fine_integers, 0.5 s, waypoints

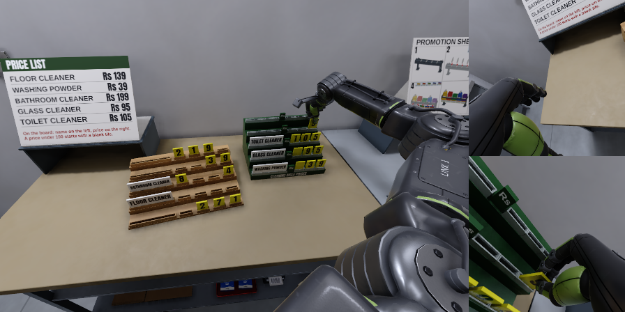R 462 -723 178, -11 -33 -94, 88 -46 6, 0, tips 15 39 125, 24 54 126, 7 54 126, -10 42 56, -22 42 51. L 450 275 335, 0 0 -100, -100 0 0, 96, tips 15 12 123, 21 -106 124, 4 -106 125, -13 -107 122, -28 -104 102. Base. Head -36 40. Camera 91 -51 568, 62 -45 -64, -59 -81 0
46188,-72273,17778,24786,14786,-3853,42,1514,3898,12459,2389,5445,12568,693,5436,12573,-987,4212,5590,-2174,4168,5075,45017,27460,33532,22205,-22199,-28,9600,1506,1200,12308,2108,-10565,12424,400,-10618,12530,-1252,-10691,12154,-2812,-10436,10222,0,0,0,-6250,6984

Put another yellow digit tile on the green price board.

46193,-72247,17022,24718,14827,-3810,0,1604,5086,12082,2278,4934,12383,611,4822,12372,-1038,4165,5649,-2102,4088,5137,45004,27448,33542,22207,-22200,-9,9600,1506,1200,12308,2108,-10565,12424,400,-10618,12530,-1252,-10691,12154,-2812,-10436,10222,-11,-5,-1,-6246,6984
